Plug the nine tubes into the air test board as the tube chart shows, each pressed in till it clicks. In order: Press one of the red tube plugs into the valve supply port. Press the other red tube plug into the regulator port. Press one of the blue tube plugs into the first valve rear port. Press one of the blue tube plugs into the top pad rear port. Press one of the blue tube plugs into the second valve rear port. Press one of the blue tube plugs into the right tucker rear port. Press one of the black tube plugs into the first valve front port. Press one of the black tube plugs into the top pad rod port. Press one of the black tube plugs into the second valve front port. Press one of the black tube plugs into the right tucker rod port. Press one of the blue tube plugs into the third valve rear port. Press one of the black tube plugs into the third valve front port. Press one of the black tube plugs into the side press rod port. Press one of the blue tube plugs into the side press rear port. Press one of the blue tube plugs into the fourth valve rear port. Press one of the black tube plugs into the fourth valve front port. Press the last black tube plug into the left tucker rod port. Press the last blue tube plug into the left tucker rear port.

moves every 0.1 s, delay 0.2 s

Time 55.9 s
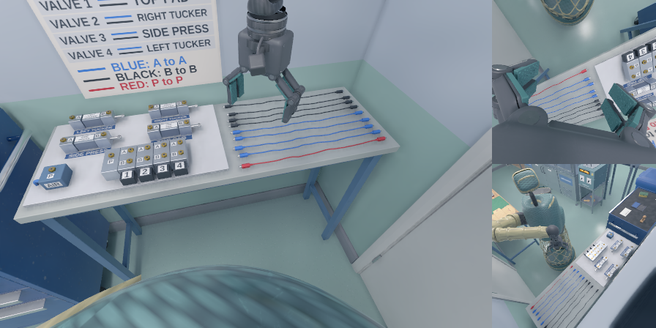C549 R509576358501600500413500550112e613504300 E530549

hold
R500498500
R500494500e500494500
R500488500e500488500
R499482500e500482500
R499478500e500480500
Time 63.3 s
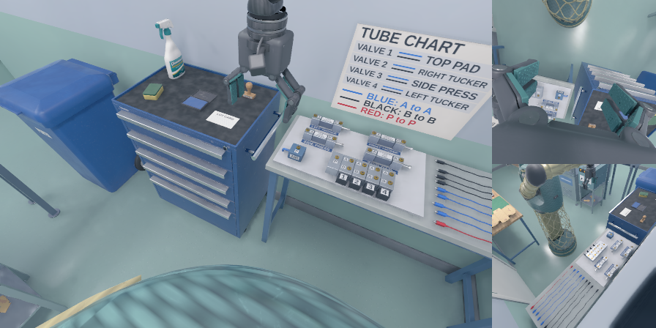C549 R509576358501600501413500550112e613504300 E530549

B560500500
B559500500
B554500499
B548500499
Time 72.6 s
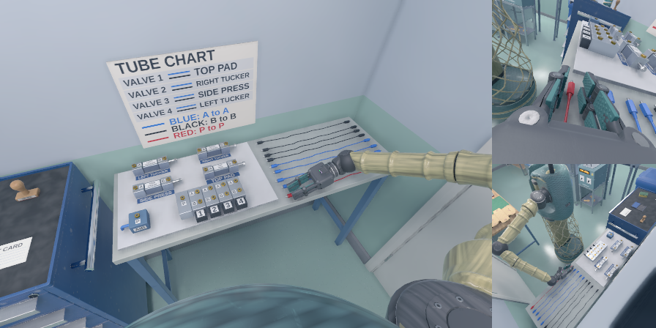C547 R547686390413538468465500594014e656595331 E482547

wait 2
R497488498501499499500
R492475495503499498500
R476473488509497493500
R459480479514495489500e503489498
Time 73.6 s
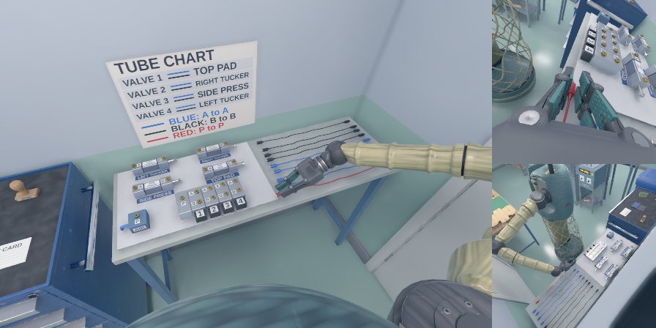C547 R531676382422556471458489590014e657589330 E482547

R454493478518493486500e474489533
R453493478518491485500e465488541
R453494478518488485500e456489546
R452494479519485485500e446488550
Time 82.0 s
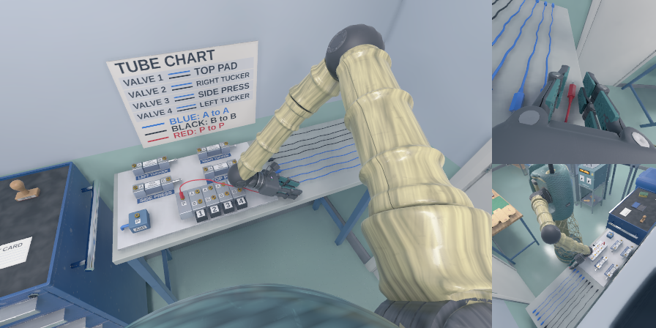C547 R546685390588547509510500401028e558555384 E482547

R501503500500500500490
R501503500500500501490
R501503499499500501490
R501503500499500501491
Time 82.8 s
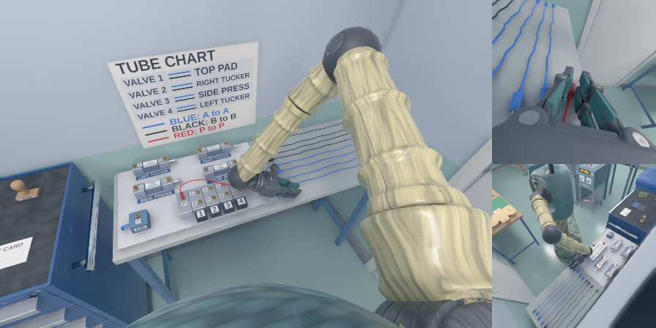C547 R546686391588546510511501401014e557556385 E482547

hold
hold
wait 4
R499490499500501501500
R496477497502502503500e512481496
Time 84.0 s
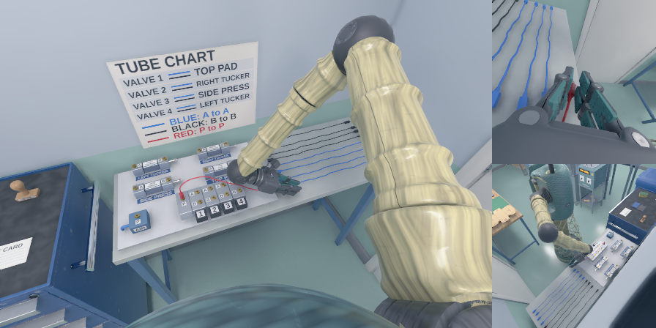C547 R541676388584554510506508401014e564545382 E482547

R460471481517514520500e521476490
R457471478516516520500e517480491
R455472476514517520500e512483491
R452472475513519519500e507485493
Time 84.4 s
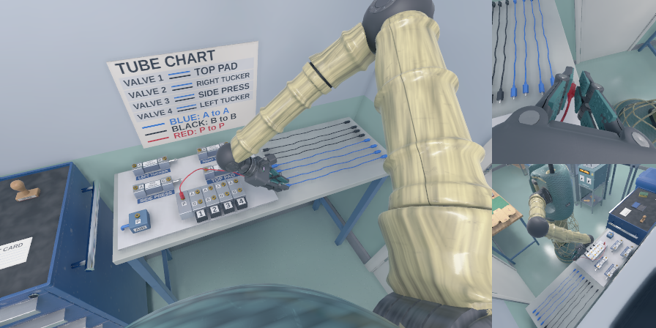C547 R525663381567573511482530406014e572534377 E482547

R451473474511520518500e501486494
R450475473509521517500e496488496
R450476472508522516500e492490497
R449477473507522516500e490491498
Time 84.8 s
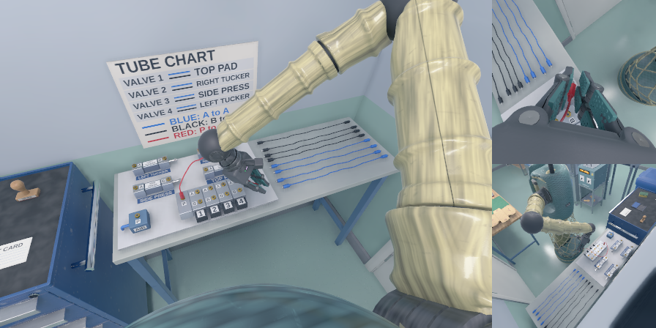C547 R508652371550586510453537420014e574529375 E482547

R448479474506523516500e485491498
R446481474506524515500e480491499
R444484476507525514500e471491499
R442489479508526513500e463491499
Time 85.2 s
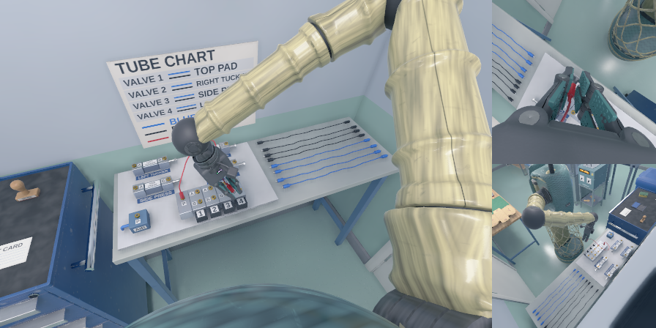C547 R486642359531595507422530445014e568524374 E482547

R440494483508527511500e454493499
R439499487508528509500e446494497
R439505491508530508500e440497495
R439510494509530506500e436500493
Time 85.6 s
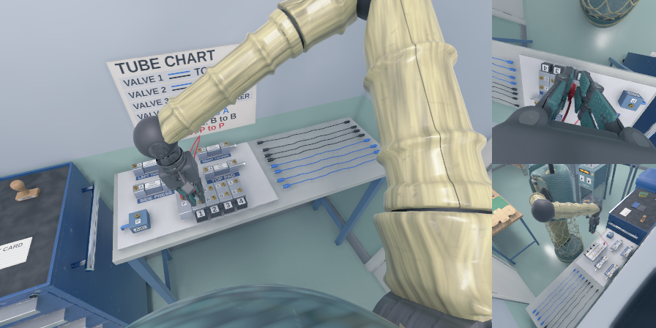C547 R458637350516598510402517487014e546519373 E482547

R439514497509531505500e433504490
R440517500509531504500e433508488
R441519502509530503500e433511485
R444522502509528502500e434515483
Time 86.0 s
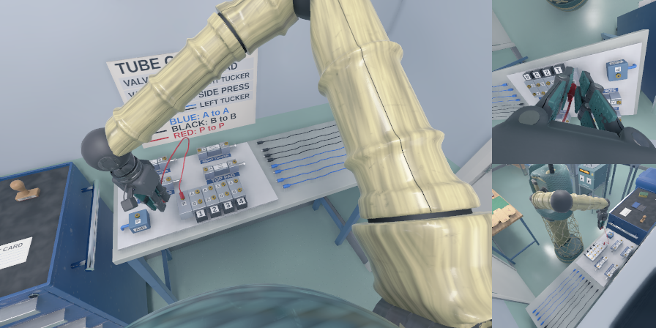C547 R436640348514598515404509528014e525520370 E482547

R454528505510522500500e439519482
R465532508510515497500e445522482
R476532509508509496500e455523485
R485528509507505496500e466519488
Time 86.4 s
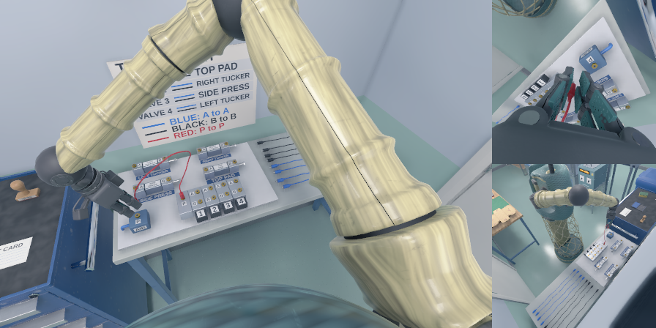C547 R413650349520596521423502564014e498526364 E482547

R491521507505502496500
R494515504504501497500
R496511503503501498500
R497508501
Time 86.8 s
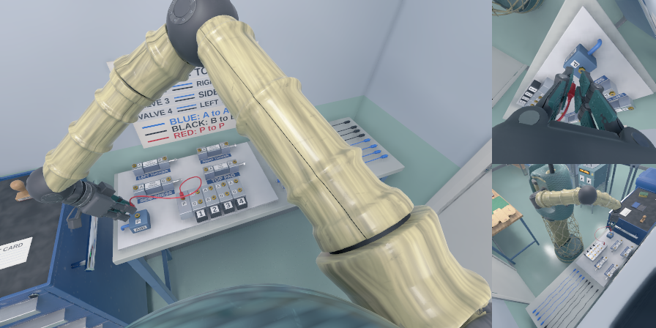C547 R405662353528592527430501571014e482535358 E482547

hold
hold
hold
hold
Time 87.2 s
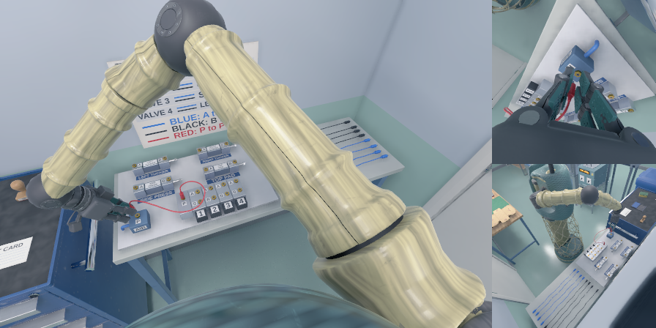C547 R404665353530591529430500572014e478537356 E482547

R500500500
hold
hold
R498507503
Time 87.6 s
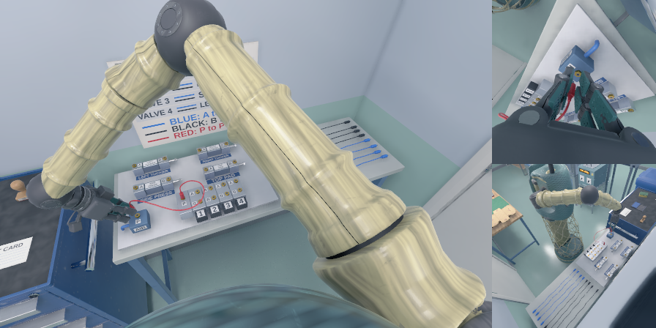C547 R404665353530591529430500572014e478537357 E482547

R496513506e495513501
R496515505e496514502
R498513503501500500500e496511501
R500511501
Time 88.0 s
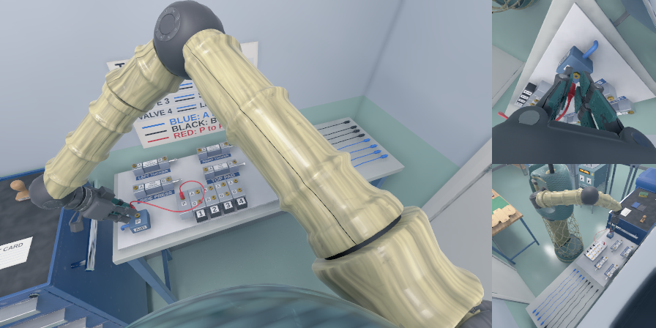C547 R403668355530591529430500572014e477539357 E482547

R500510500
R499512500
R499513500
R500512501
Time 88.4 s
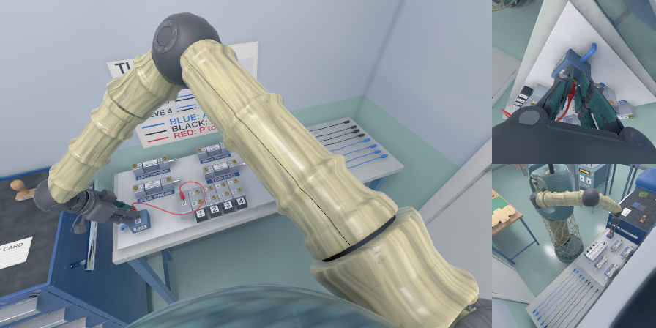C547 R403672356531590531430500572014e475543357 E482547

hold
hold
hold
hold
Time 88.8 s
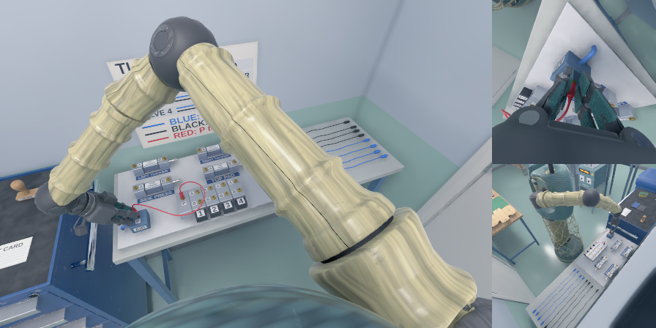C547 R402673356531590531431500572014e474544357 E482547

R500505501
R500502501499500501514
R500501501
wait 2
R500499499
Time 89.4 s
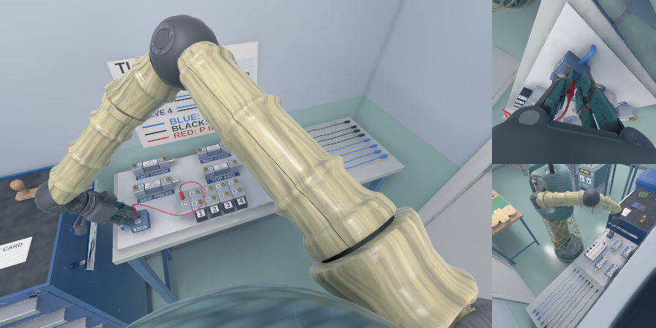C547 R403673356531590530431500572025e475543356 E482547

R495490495e501495499
R490478490e499490496
R486465485e498482492
R487457483500499500500e501475491
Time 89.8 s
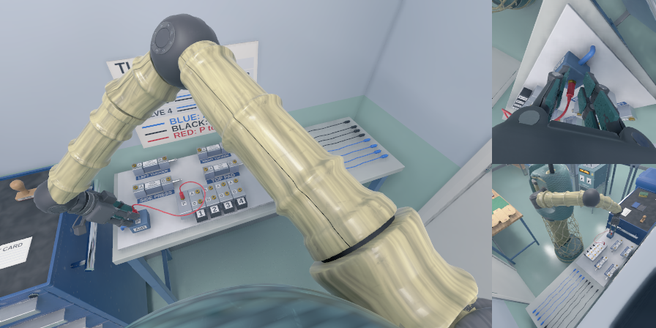C547 R401671354531590530431500572028e475541355 E482547

R505458490498497503500e520469502
R527464501496495506500e543466515
R544475512495494508500e560471525
R552485517494493509500e569479529
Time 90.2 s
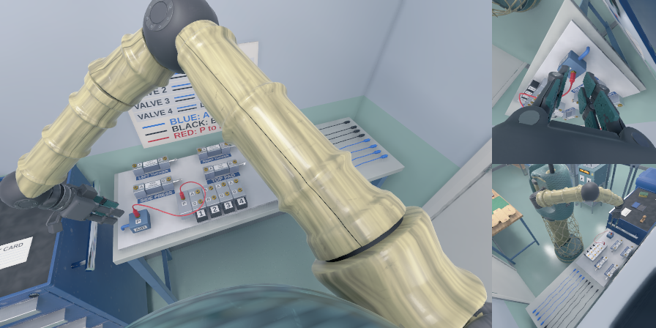C547 R399655349528591530429499570028e479532355 E482547

R553491517493493509500e574485528
R551492516494493509500e576489525
R551492516494492508500e577494521
R551492516494493508500e578497517
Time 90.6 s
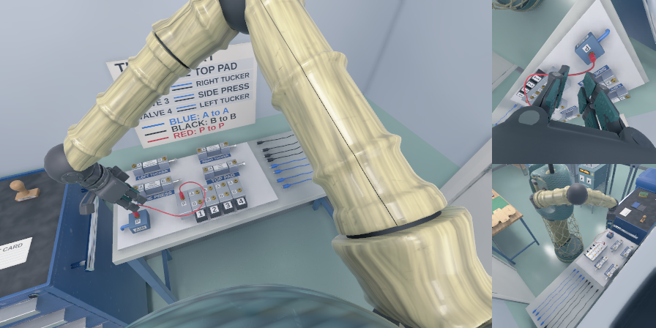C547 R422647356511597524422494562028e515520368 E482547

R549493516494494508500e578501513
R547493516494494508500e578504509
R546494516494495508500e579509505
R546494517494496509500e579512500
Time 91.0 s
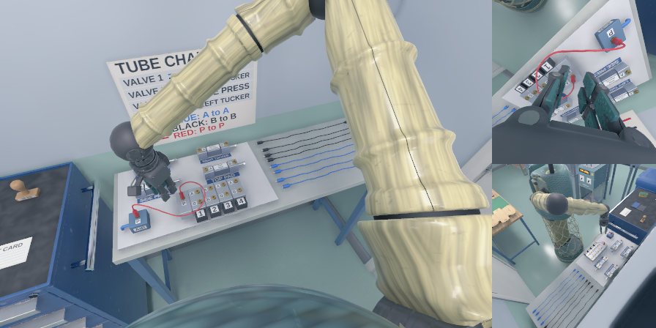C547 R443643363496599516417488554028e549520374 E482547

R546496518494498508500e579516497
R546497519494500508500e576520493
R545498520493501508500e574522488
R545498521493502508500e572524484
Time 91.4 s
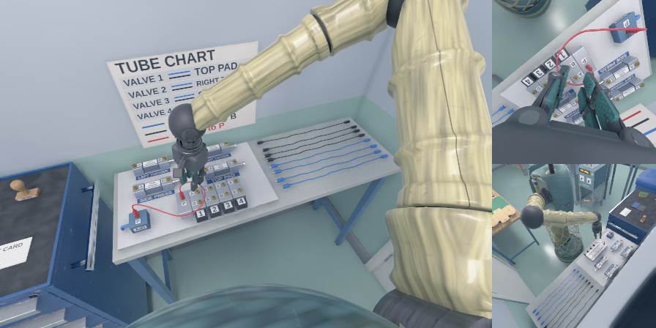C547 R461641370484598508416482551028e575525373 E482547

R546499523492504508500e570529481
R547500524492506509500e566531477
R548502527491508509500e564531473
R549502528490510509500e558533471
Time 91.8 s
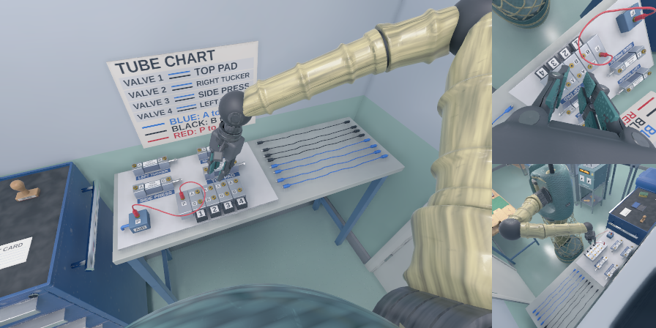C547 R481640379472596498420477556028e607536367 E482547

R551502529490511509500e553534469
R551503529490511509500e548532468
R551506530489511510500e542532469
R549510531488510511500e534531473
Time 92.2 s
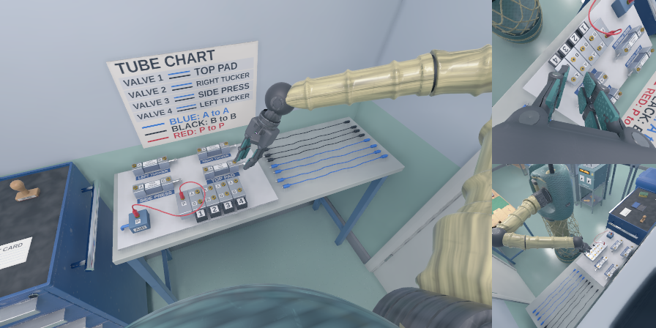C547 R503641391458590490432476570028e633550354 E482547

R545518531486510513500
R540526529485510515500
R532533526485508515500
R526536523485507515500
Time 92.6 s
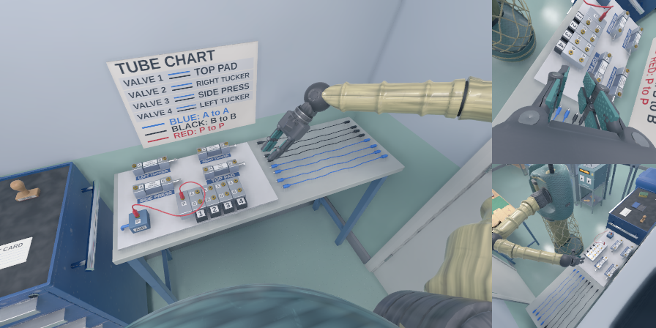C547 R525646404441579482448480583028e648564343 E482547

R519537520486507515500
R515536517488506514500e491530509
R512530514490505512500
R511526512491504510500
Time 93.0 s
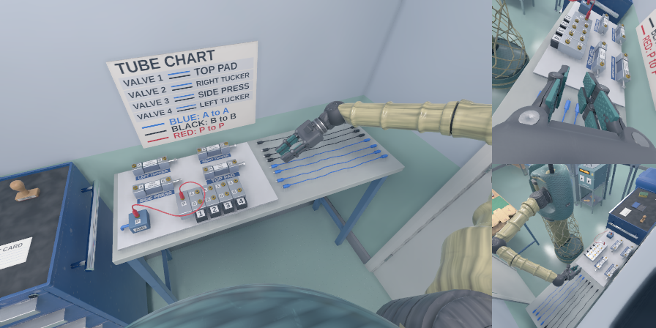C547 R537661414423558474461490592028e648575343 E482547

R507519509493503507500
R505514506496502505500
R503509503497502504500
R502506501
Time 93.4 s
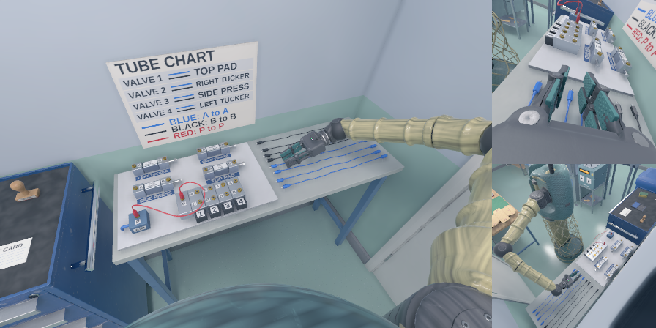C547 R542673420414542471468498595028e643585348 E482547

R501503501499501501500
hold
hold
hold
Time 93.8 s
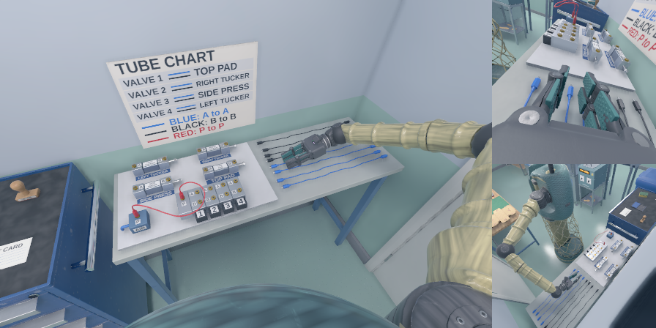C547 R544676421412537472469500595028e642588349 E482547

hold
R492509498
R486518497
R485520496500499500500
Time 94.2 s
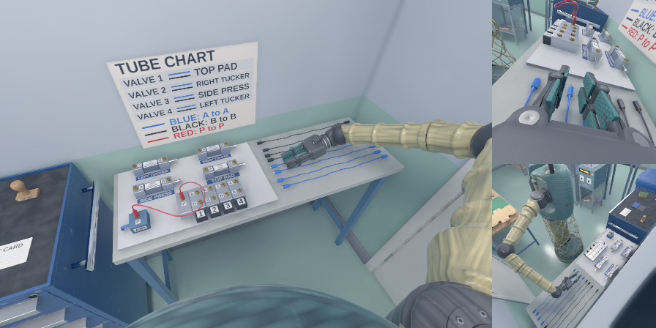C547 R544677421412537472470500595028e642588349 E482547

R489516498
R494513498
R497511498e497508502
R498506499e500506499
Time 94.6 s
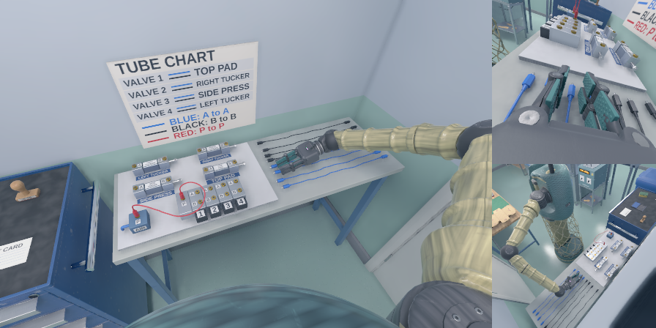C547 R538686420412537471468500595028e637592353 E482547

hold
R499502499500500499472
hold
hold
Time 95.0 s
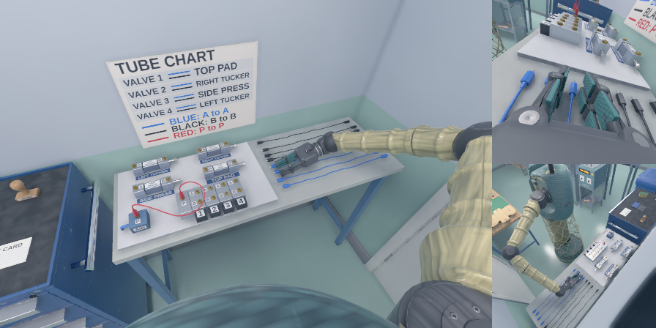C547 R538686420412537471468500595024e637593353 E482547

hold
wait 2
R498489499501500500500
R496476497503498499500
R491468492510492497500
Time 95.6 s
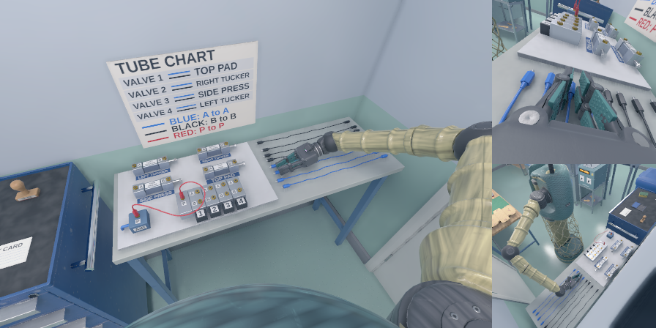C547 R538686420412538471468500595014e638592352 E482547

R486469486516486495500
R483473484520483493500
R481476483522481492500
R481478483523480492500e500479500
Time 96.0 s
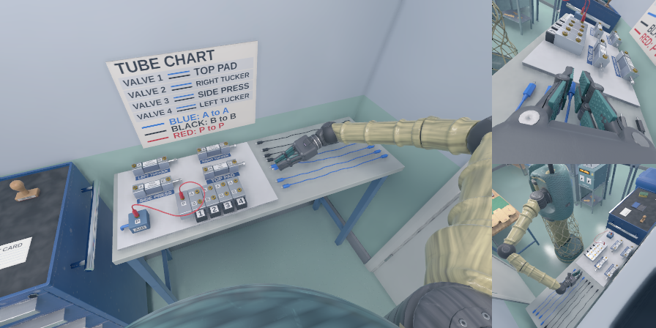C547 R534674416419547466455486588014e640583351 E482547

R482479483524480492500
R482479483523481493500
R480479483523481492500
R475482482523481491500
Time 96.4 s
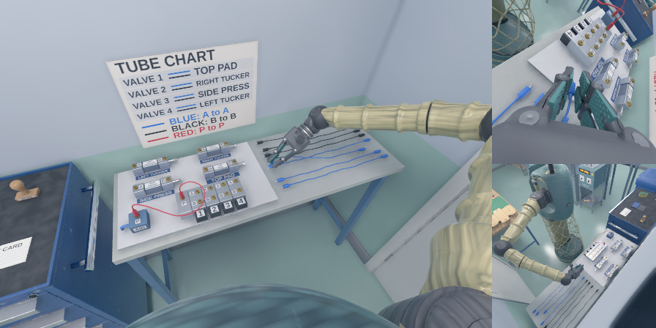C547 R527666410433566465433467567014e640576351 E482547

R471485480522482491500e488477509
R465489477522484490500e480476514
R460494475522485489500e470472520
R455498474521486488500e459470526
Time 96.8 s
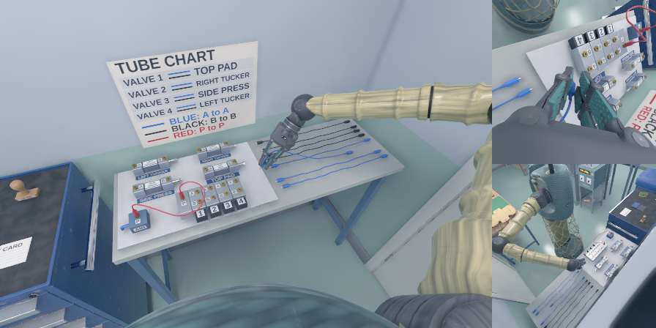C547 R517658402451583474414459532014e637566353 E482547

R452501475520488487500e448467530
R452504476519490488500e441466530
R455504476518491489500e436471528
R457503477517491489500e432474525
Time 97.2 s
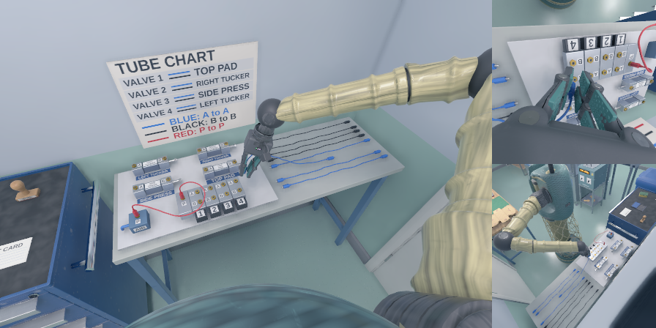C547 R498657391470595495405470501014e620553364 E482547

R457503478516491490500e428480523
R459504481515491491500e430484518
R462504485514492492500e434489514
R467506491512493495500e445496510
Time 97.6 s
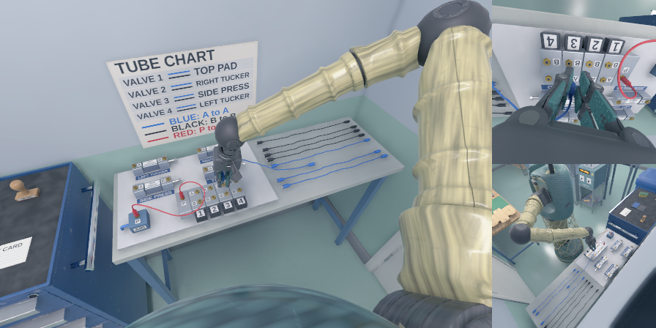C547 R478658382485598516402488482014e591541375 E482547

R472507498509493498500e459500507
R479508503505494500500e476505505
R485506506503496501500
R490504505503497501500
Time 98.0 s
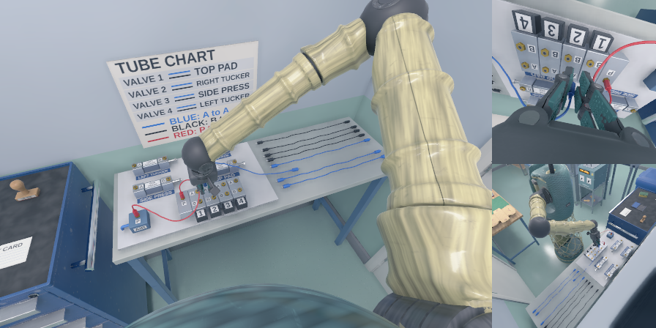C547 R464661378490594532405500470014e567538380 E482547

R494502502502498501500
R496501501
hold
hold
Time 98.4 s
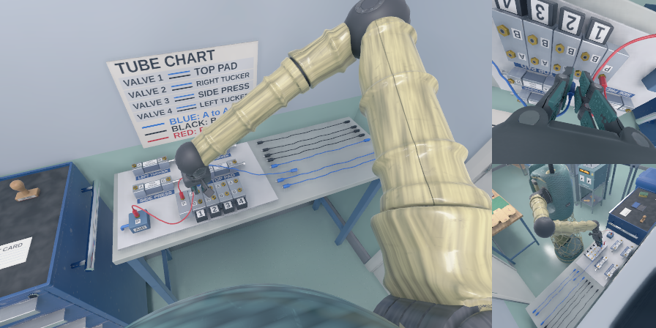C547 R459663379487593535406500465014e562540381 E482547

hold
hold
R497507498
R495514498
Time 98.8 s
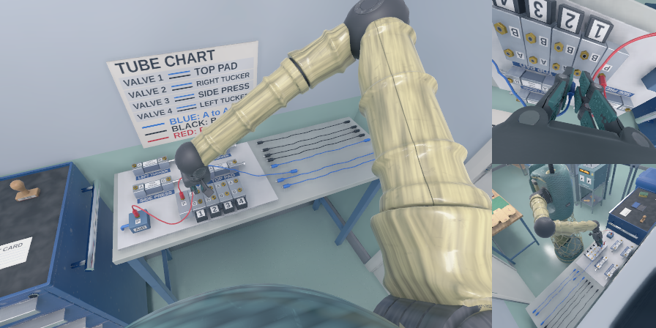C547 R458663380487593535406500465014e562540381 E482547

R495516499
R497513499
R500511499
R500510499
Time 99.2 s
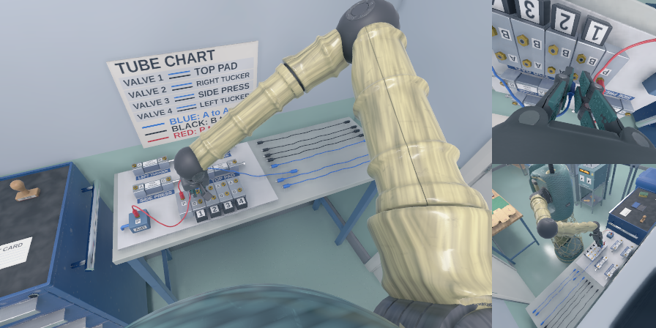C547 R457669379487593535406500465014e559544382 E482547

R500511499e500511503
R500513500
R500512500
hold
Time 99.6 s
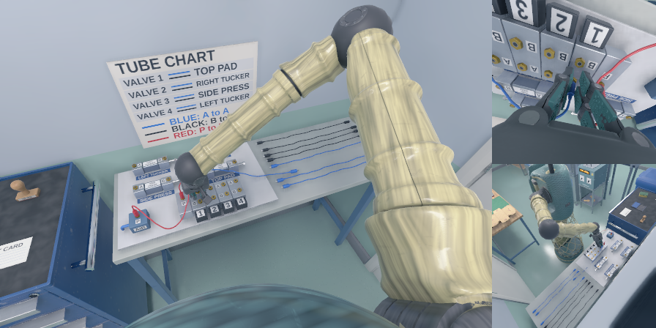C547 R456672379487592536406500466014e558548383 E482547

hold
hold
hold
R500504500
R500501500498500499514
